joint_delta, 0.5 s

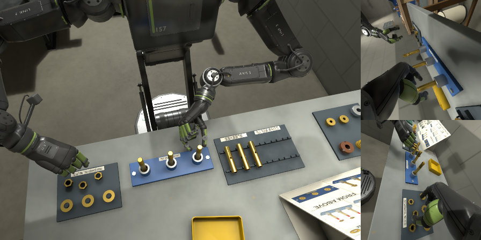R joints 52 83 -55 100 114 -62 -52, 416 -376 123, 0 0 -100, 50 87 0, 34, tips 15 13 124, 15 80 126, 6 43 74, -10 40 66, -21 39 60. L joints 51 33 -91 127 -18 -61 2, 435 -8 91, 92 7 -39, -8 100 0, 19, tips 15 -23 125, 15 -71 125, 6 -44 73, -10 -40 65, -22 -39 59. Torso joints 439. Base. Camera 693 -129 786, -46 12 -88, 23 97 1

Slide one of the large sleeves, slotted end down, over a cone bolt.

R500500500500500500500499t500500500i500501499m500500500r500500500l500500500 L601552542524812535481499t500500500i500500500m500500501r500500501l500500501
